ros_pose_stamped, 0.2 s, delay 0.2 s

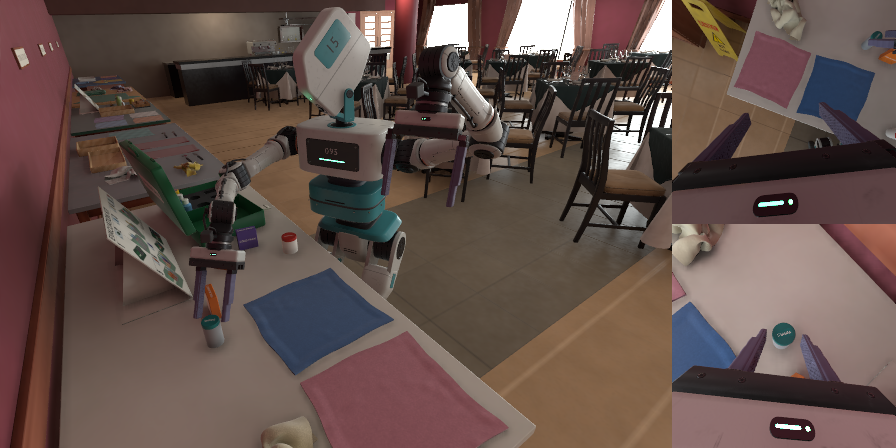R 731 -25 881, 52 16 -84, 30 -95 0, 64. L 486 401 1188, 31 0 -95, 0 -100 0, 128. Base. Camera 1168 597 1500, -76 -44 -48, -48 87 -3
right_pose: {position: {x: 0.7309, y: -0.0251, z: 0.8807}, orientation: {x: -0.948, y: -0.144, z: -0.282, w: 0.042}}
right_gripper: {position: 0.0637}
left_pose: {position: {x: 0.4863, y: 0.4006, z: 1.1882}, orientation: {x: -0.988, y: -0.001, z: -0.154, w: 0.002}}
left_gripper: {position: 0.1280}
base: {forward: 0.0000, left: 0.0000, turn_left: 0.000}

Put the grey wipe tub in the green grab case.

right_pose: {position: {x: 0.7439, y: -0.0222, z: 0.8612}, orientation: {x: -0.947, y: -0.144, z: -0.284, w: 0.041}}
left_pose: {position: {x: 0.4863, y: 0.4003, z: 1.1883}, orientation: {x: -0.988, y: -0.001, z: -0.155, w: 0.001}}
